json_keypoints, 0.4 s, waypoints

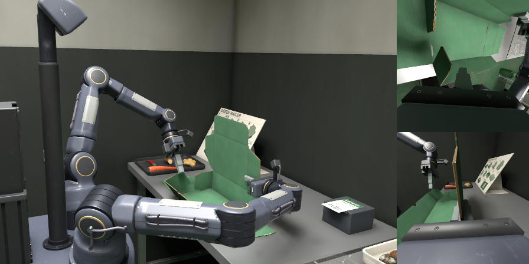R 607 -51 130, 0 100 -4, 100 0 4, 2. L 439 165 116, 5 -59 -80, -1 -81 59, 0. Base. Camera -122 -1105 559, 44 88 -20, 90 -44 2
{"right": {"points": [606.1, -170.5, 134.7, 595.4, -50.6, 129.1, 617.8, -50.7, 130.0]}, "left": {"points": [432.7, 236.5, 212.9, 438.6, 157.4, 122.2, 438.8, 173.5, 110.4]}, "base": [0.0, 0.0, 0.000]}

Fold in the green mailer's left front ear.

{"right": {"points": [606.6, -170.1, 123.6, 597.3, -50.3, 116.7, 617.3, -50.3, 117.2]}, "left": {"points": [439.0, 223.8, 228.1, 476.7, 165.4, 125.7, 479.0, 223.6, 111.0]}, "base": [-0.1, 0.1, 0.000]}
